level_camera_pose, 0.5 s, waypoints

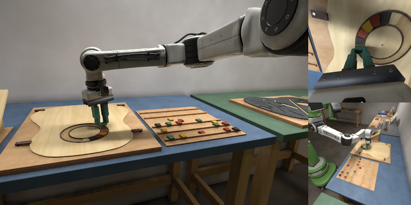R -183 262 671, 8 99 7, -74 11 -67, 22. Base. Camera 295, 1 27 96, 100 -4 0
R454566418508599507426511433022 B500500500

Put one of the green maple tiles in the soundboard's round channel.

R454567418508599507426511433013
